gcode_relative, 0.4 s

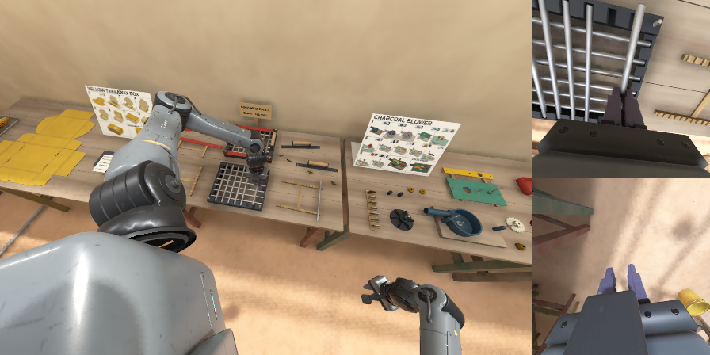R 554 -129 874, 0 0 -100, 0 -100 0, 24. L 307 481 904, 1 0 -100, 85 -53 0, 9. Base. Head 68 60. Camera 185 62 1710, 19 46 -87, 93 -37 0

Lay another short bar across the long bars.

T2 G91 G1 X-26.0 Y15.9 Z-20.2 A0.0 B0.0 C0.0 S0.0
